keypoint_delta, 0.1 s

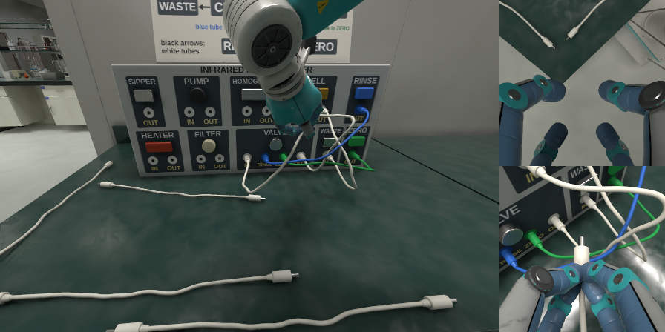R 105 105 387, 44 65 62, 31 54 -79, 2, tips 0 -6 123, 6 0 124, 0 9 123, -10 0 124. L -319 -55 137, 0 100 0, 100 0 8, 40, tips 0 27 123, 27 0 123, 0 -27 123, -27 0 123. Base. Head -5 26. Camera 276, 0 44 90, 100 0 0

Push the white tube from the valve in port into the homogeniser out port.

R499497503480500508481495517t500506496i489500494m500491495r510500495 L500500500505500500496500500t500500500i500500500m500500500r500500500 E499500
